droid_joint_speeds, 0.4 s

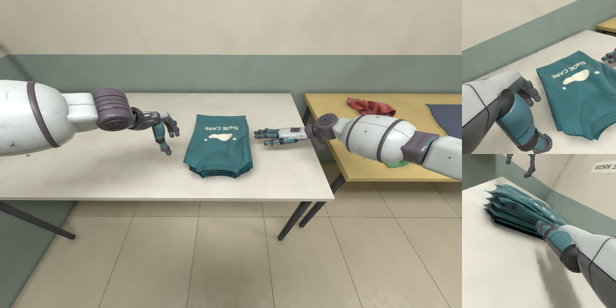R joints 91 51 -95 77 140 -37 -77, 777 -228 812, 7 26 -96, 39 88 27, 35, tips 73 128 92, 38 177 119, 6 189 125. L joints 119 65 -112 120 55 -49 74, 667 231 977, -3 -20 -98, -100 2 3, 79, tips 21 -8 153, 30 -108 154, 5 -108 154. Torso joints 488. Base. Head 0 49. Camera 189 0 1450, 66 0 -75, 0 -100 0

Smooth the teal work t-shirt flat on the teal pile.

[0.03, -0.08, -0.03, -0.08, 0.04, 0.01, -0.01, 0.70, 0.000, 0.000, 0.000, 0.000, 0.000, 0.000, 0.000, 0.000, 0.000, 0.00, 0.00, 0.00, 0.00, 0.00, 0.00, 0.00, 0.33, 0.000, 0.000, 0.000, 0.000, 0.000, 0.000, 0.000, 0.000, 0.000, -0.001, 0.000, 0.000, 0.000, 0.00, 0.00]
